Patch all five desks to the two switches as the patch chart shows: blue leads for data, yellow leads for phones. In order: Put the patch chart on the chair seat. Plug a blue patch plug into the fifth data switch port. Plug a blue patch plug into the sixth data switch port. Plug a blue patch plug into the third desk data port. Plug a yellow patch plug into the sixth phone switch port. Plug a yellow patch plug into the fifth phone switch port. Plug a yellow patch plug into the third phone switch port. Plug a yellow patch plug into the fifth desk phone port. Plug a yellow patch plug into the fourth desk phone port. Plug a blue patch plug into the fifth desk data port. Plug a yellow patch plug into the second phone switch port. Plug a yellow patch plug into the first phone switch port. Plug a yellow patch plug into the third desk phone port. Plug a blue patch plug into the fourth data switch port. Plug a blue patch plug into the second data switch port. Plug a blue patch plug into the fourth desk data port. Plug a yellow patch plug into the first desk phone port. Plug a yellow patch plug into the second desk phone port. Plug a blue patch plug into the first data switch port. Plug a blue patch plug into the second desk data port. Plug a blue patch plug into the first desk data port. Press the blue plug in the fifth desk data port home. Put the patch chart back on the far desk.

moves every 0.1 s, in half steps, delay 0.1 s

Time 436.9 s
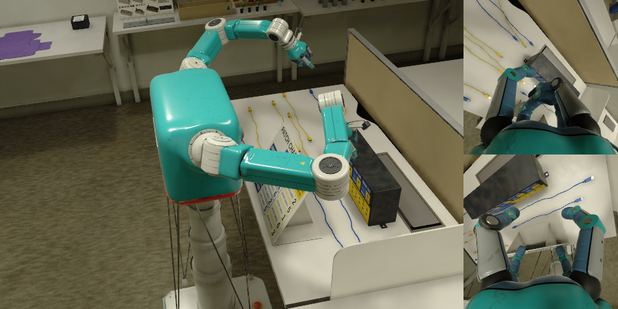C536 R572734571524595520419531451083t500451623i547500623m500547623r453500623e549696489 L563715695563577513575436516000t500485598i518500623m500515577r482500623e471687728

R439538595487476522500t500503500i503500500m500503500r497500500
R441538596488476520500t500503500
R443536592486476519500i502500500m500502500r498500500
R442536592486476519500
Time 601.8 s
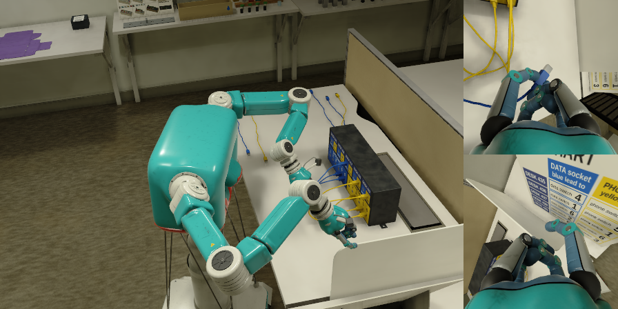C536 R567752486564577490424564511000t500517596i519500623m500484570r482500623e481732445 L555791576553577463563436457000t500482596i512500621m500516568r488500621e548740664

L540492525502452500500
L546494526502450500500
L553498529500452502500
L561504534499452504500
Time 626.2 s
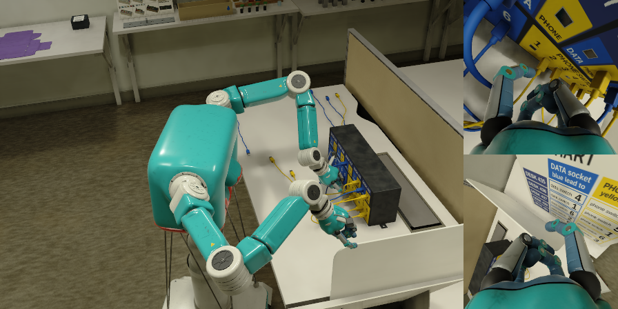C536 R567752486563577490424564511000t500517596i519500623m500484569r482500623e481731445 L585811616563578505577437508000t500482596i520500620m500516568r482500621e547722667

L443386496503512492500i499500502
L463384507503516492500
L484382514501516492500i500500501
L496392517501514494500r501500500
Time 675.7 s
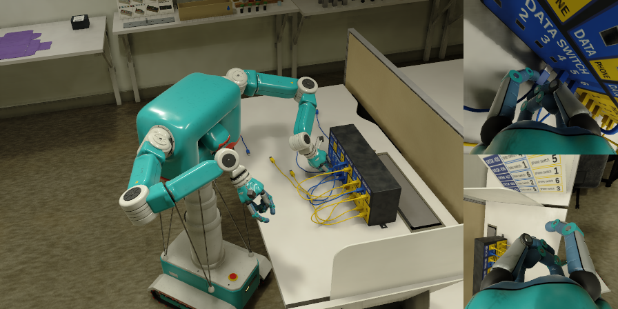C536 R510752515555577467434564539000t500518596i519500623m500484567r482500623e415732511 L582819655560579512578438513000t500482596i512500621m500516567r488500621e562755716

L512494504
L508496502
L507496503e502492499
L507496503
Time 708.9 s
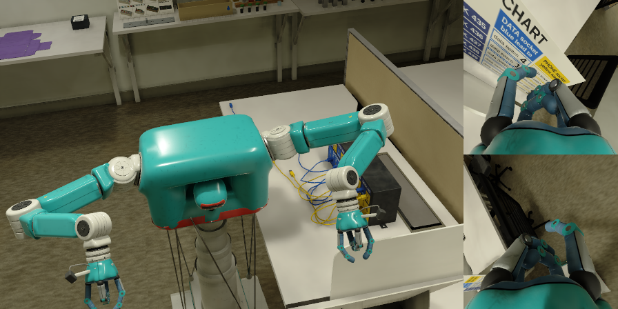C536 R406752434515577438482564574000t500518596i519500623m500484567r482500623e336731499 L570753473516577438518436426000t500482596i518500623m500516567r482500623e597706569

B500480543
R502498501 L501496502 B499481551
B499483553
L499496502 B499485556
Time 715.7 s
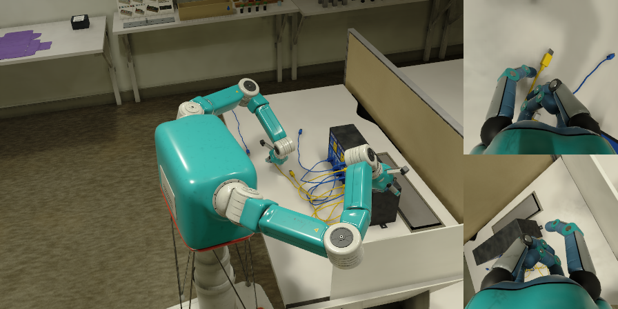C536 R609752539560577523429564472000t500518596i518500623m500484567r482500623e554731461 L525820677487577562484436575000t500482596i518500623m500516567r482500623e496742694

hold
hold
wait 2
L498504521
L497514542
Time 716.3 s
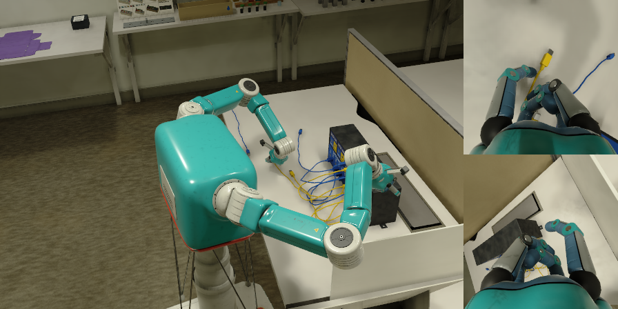C536 R609752539560577523429564472000t500518595i518500623m500484567r482500623e554731461 L525820677487577562484436575000t500482595i518500623m500516567r482500623e496742694

L491522544
L491522535500502500500
L492516525e493502506
L494510515
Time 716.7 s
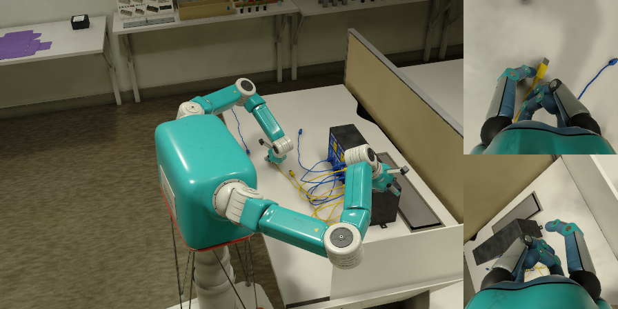C536 R609752539560577523429564472000t500518595i518500623m500484567r482500623e554731461 L524825686487577562485436575000t500482595i518500623m500516567r482500623e492743698

L498504506
hold
hold
hold
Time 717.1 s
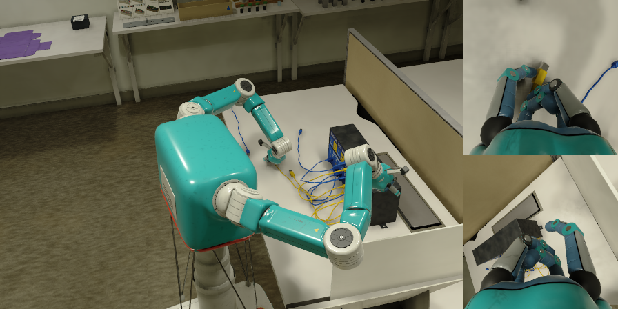C536 R609752539560577523429564472000t500518596i518500623m500484567r482500623e554732461 L524827688487577563485436575000t500482596i518500623m500516567r482500623e491743698

Li491500499r509500498
Li487500494r514500493
Li486500493r514500493
L499496497i486500492r514500492
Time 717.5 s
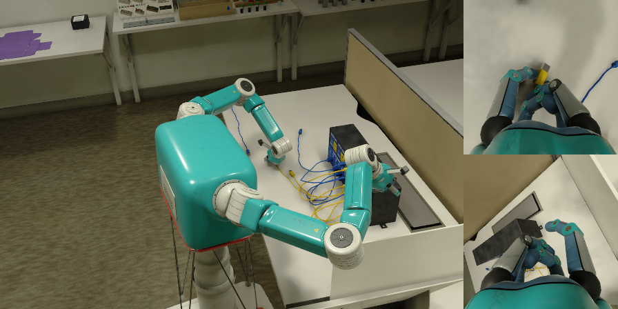C536 R609752539560577523429564472000t500518595i518500623m500484567r482500623e554732461 L524827688487577563485436575000t500482595i513500622m500516567r488500621e491743698

Li486500492r514500492
hold
Lr513500492
hold
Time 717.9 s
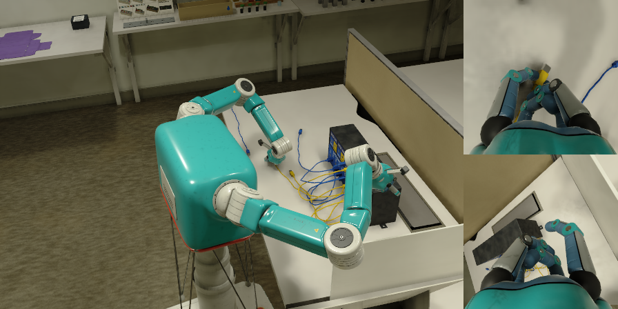C536 R609752539560577523429564472000t500518596i518500623m500484567r482500623e555732461 L524827688487577563485436575000t500482596i512500621m500516567r489500621e491743698

hold
L501472498500502500500
L508444497500506500500
R499496497 L527428491503522499500
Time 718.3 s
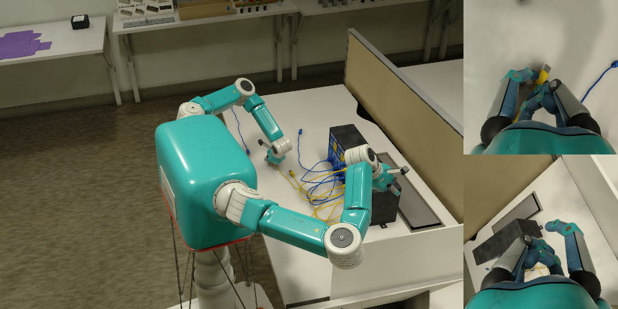C536 R609752539560577523429564472000t500518595i518500623m500484567r482500623e555732461 L524825687487577563485436576000t500482595i512500621m500516567r489500620e491742698

L545426483501540498500
L555432481500548500500
L554446478500550500500
L553458475502550501500e508464490
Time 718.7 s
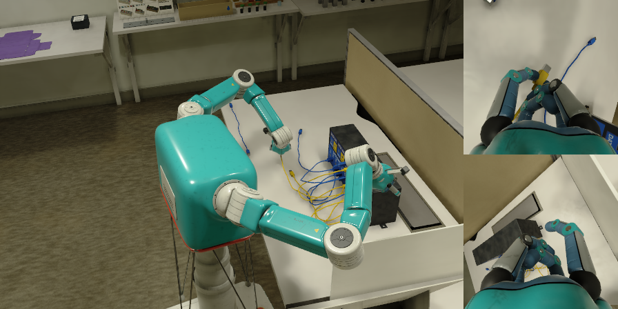C536 R609752539560577523429564472000t500518595i518500623m500484567r482500623e554732461 L533811685504577564504436577000t500482595i512500621m500516567r489500620e491732699

L551464475500550500500
L548466471500550500500
L543468472500550500500
L544468474500550500500
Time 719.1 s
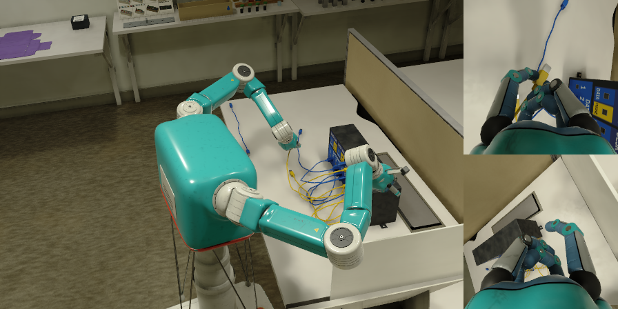C536 R609752539560577523429564472000t500518596i518500623m500484567r482500623e554731461 L545803679527577558533436569000t500482596i512500621m500516567r489500620e492726697

L544470474498550499500
L542474476498550499500e487478506
L540480479500550500500e487478506
L541484484499550502500
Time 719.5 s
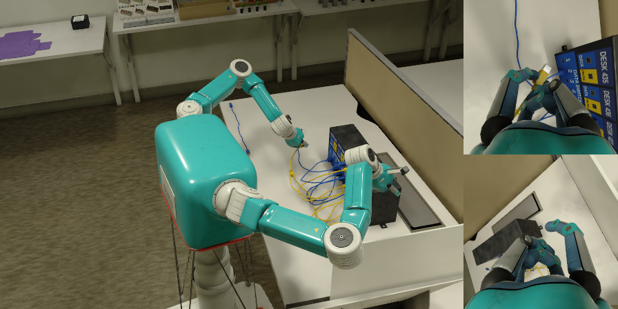C536 R609752539560577523429564472000t500518595i518500623m500484567r482500623e554731461 L555798673546577544556436553000t500482595i512500621m500516567r489500620e490721698

L542488486499550502500
L544494487499550502500
L543498489499548504500
L543502493499542504500e504494495
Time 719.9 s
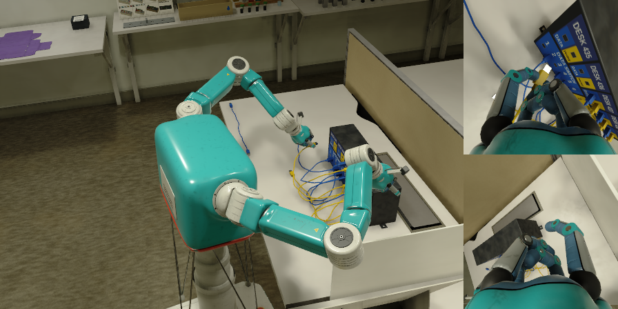C536 R609752539560577523429564472000t500518596i518500623m500484567r482500623e554731461 L565796669558578524573437528000t500482596i512500621m500516567r489500620e487719700

L545504496499534502500e513492488
L542506497499520502500e518500486
L535504499500508500500
L519500501
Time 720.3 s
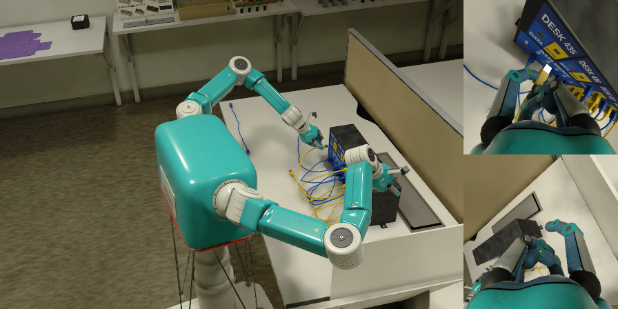C536 R609752539560577523429564472000t500518595i518500623m500484567r482500623e554732461 L575798668560579508579439510000t500482595i512500621m500516567r489500620e490718698

L504498500
hold
hold
hold
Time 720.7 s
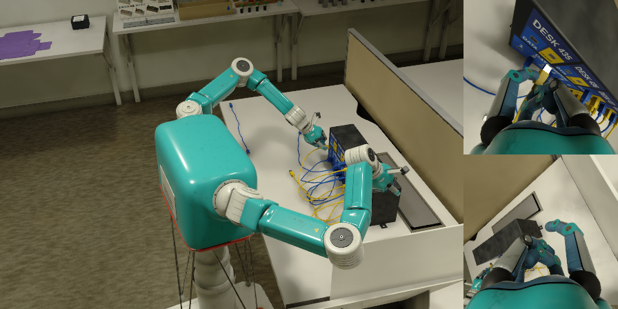C536 R609752539560577523429564472000t500518595i518500623m500484567r482500623e554731461 L578798668560579508579439509000t500482595i512500621m500516567r489500620e492719697

hold
hold
L497496501
hold
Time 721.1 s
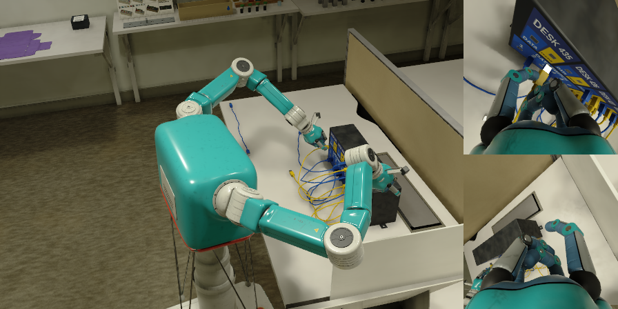C536 R609752539560577523429564472000t500518596i518500623m500484567r482500623e554732461 L578798668560579508579439509000t500482596i512500621m500516567r489500620e492719697

hold
hold
hold
L498496499
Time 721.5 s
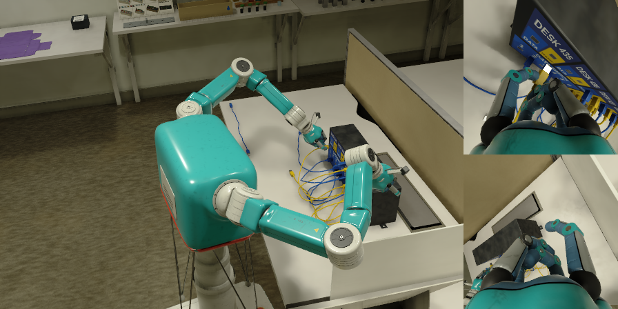C536 R609752539560577523429564472000t500518595i518500623m500484567r482500623e554732461 L577798668560579508579439509000t500482595i512500621m500516567r489500620e492719697

L502496501502500501500
L512496503506500502500
L518496503508500501500
R498496499 L518498503
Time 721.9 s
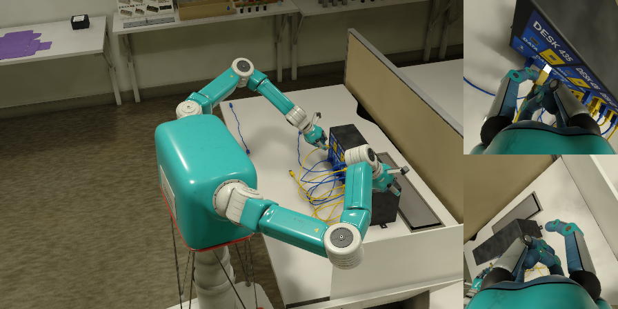C536 R609752539560577523429564472000t500518596i518500623m500484567r482500623e554732461 L579798669560580509579440508000t500482596i512500621m500516567r489500620e493719696

L512496503
L508496501
L508494501
L506496500
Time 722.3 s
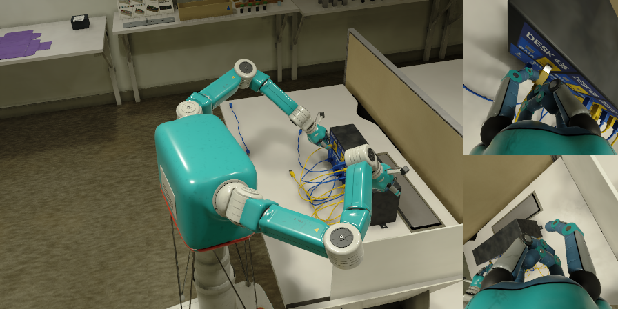C536 R609752539560577523429564472000t500518595i518500623m500484567r482500623e554732461 L582798669560579511579439507000t500482595i512500621m500516567r489500620e495720694

hold
hold
L504496501
L508498501
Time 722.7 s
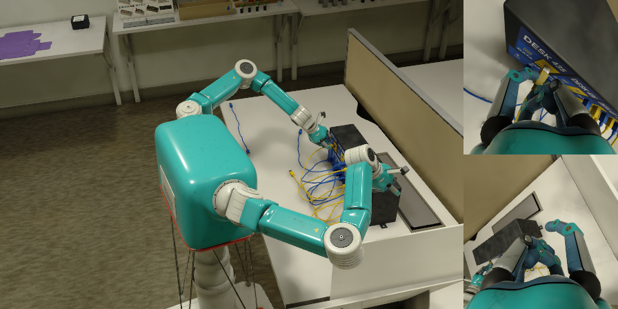C536 R609752539560577523429564472000t500518595i518500623m500484567r482500623e554731461 L583798669560579511579439506000t500482595i512500621m500516567r489500620e495720694

L510498502
L510496502
Rm500500508 L512496503
L514498501
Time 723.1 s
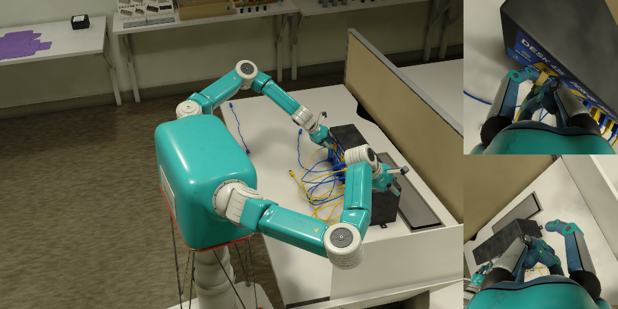C536 R609752539560577523429564472000t500518596i518500623m500484567r482500623e554732461 L584799670560580511579440507000t500482596i512500621m500516567r489500620e496721693

L516498502
L514498501
L510496502
hold
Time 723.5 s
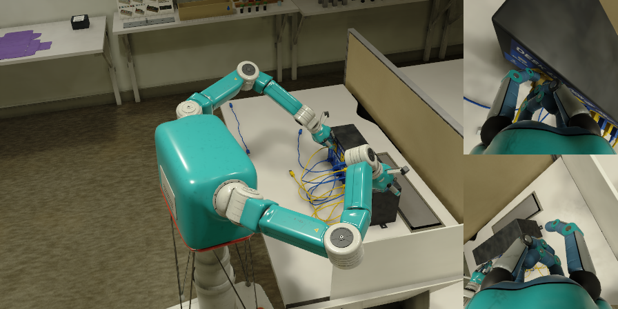C536 R609752539560577523429564472000t500518595i518500623m500484567r482500623e554732461 L587799670560580511579440507000t500482595i511500620m500516567r490500619e497721692

L498496499
L491494496
L491494496
hold
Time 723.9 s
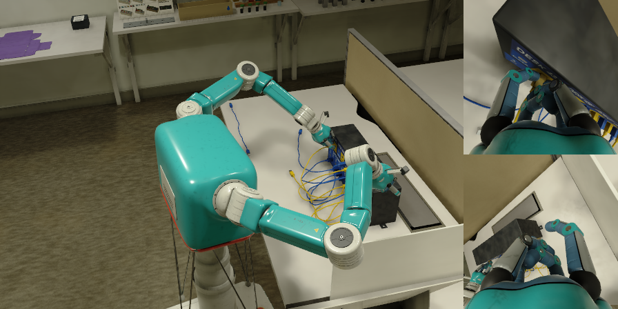C536 R609752539560577523429564472000t500518596i518500623m500484567r482500623e554732461 L586798670560579511579439507000t500482596i512500621m500516567r489500620e497721692

hold
Li507500499r493500499
hold
Li507500499r493500499
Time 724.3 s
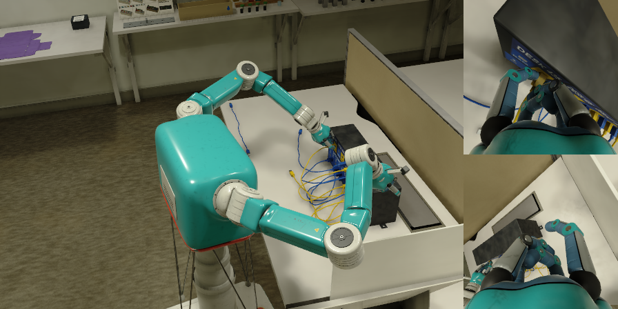C536 R609752539560577523429564472000t500518595i518500623m500484567r482500623e554731461 L586798670560579511579439506000t500482595i514500620m500516567r487500619e497721692

Li506500500r492500500
Li502500502r496500502
Li499500502r500500502
Lr503500502
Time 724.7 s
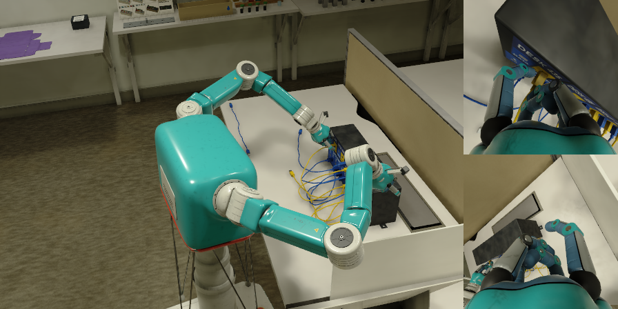C536 R609752539560577523429564472000t500518595i518500623m500484567r482500623e554731461 L586798670560579511579439506000t500482595i521500621m500516567r479500620e497721692

Li498500501r503500502
Li499500501r501500502
hold
hold
hold
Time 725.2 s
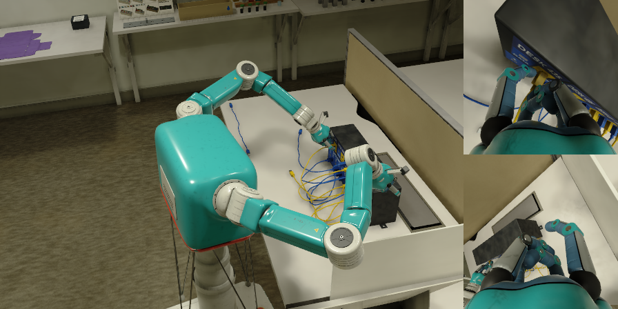C536 R609752539560577523429564472000t500518595i518500623m500484567r482500623e554732461 L586798670560579511579439506000t500482595i519500623m500516567r481500623e497721692

L475484497e486482509
L449472493500498500500e471468519
L424464485498488499500
L410466478498476499500
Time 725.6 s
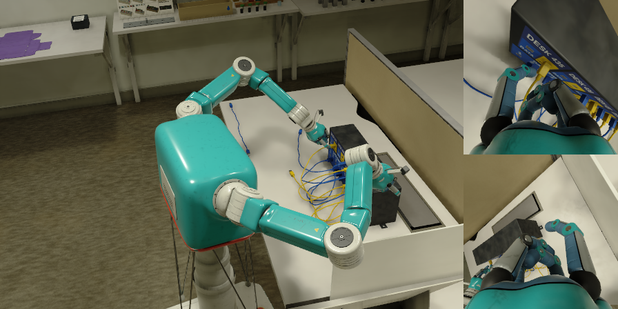C536 R609752539560577523429564472000t500518595i518500623m500484567r482500623e554731461 L578795669560579512579439508000t500482595i519500623m500516567r481500623e494718694

L417476476499462497500
L432488476498452495500e504494495
L443496476498448495500e523498481
L447498475500448496500
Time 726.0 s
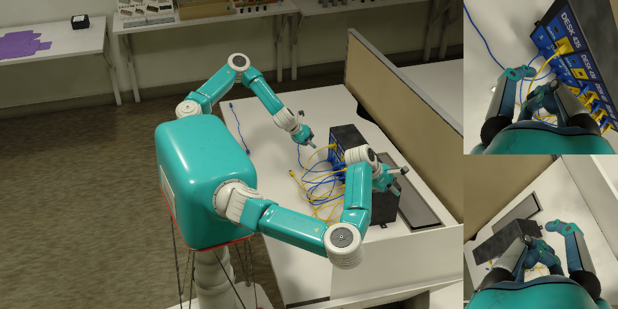C536 R609752539560577523429564472000t500518596i518500623m500484567r482500623e554731461 L562791664556578528571437532000t500482596i518500623m500516567r481500623e489715697

L452504475499446497500
L456514474499446497500
L463524473501446498500
L471530469501446498500e552532449
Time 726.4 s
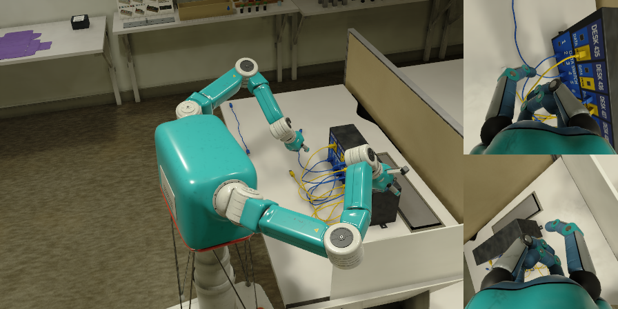C536 R609752539560577523429564472000t500518595i518500623m500484567r482500623e554732461 L551794659543577547552436557000t500482595i518500623m500516567r481500623e497717691

L476538467500446500500
L478544468500446500500
L481550467500448500500
L482554469500448500500
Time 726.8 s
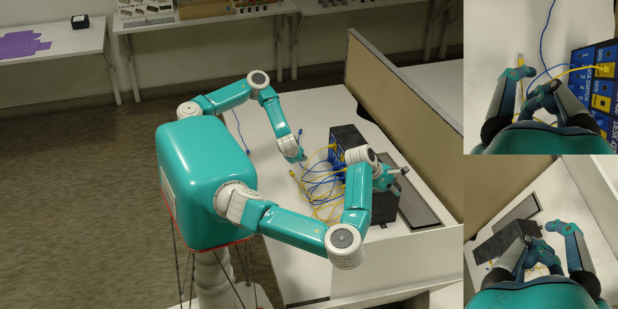C536 R609752539560577523429564472000t500518595i518500623m500484567r482500623e555732461 L546803653521577561525436573000t500482596i518500623m500516567r481500623e508727680

L485556477500454500500
L488554487500464500500
L492546499500480500500
L496532509
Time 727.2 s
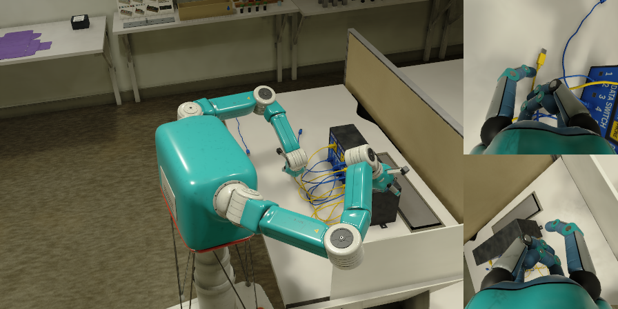C536 R609752539560577523429564472000t500518595i518500623m500484567r482500623e555732461 L543816648501577564501436577000t500482595i518500623m500516567r481500623e513740672

L499516508
L499504504
hold
hold
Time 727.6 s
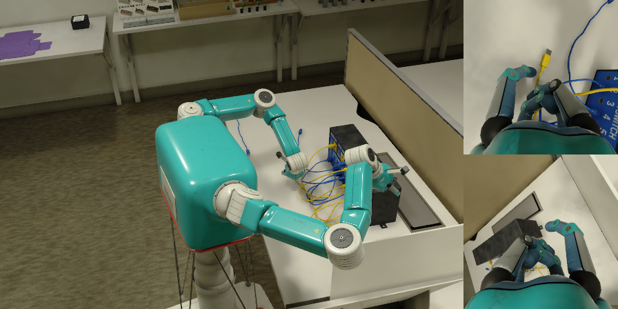C536 R609752539560577523429564472000t500518595i518500623m500484567r482500623e555732461 L542820650500577564501436577000t500482595i518500623m500516567r481500623e512743671

L501504524
L503512548
L501520548
L500524532
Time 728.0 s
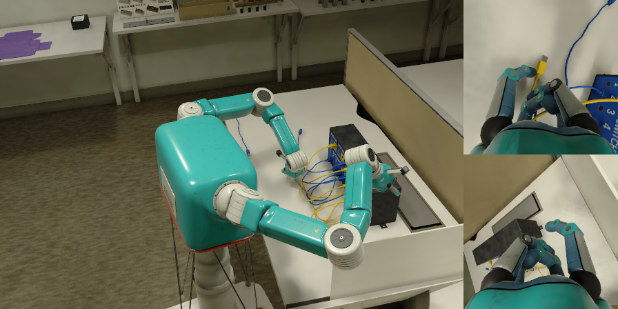C536 R609752539560577523429564472000t500518596i518500623m500484567r482500623e555732461 L543822656500577564501436577000t500482596i518500623m500516567r481500623e511744675

L500522517
L500514506
L499506502
L498502499
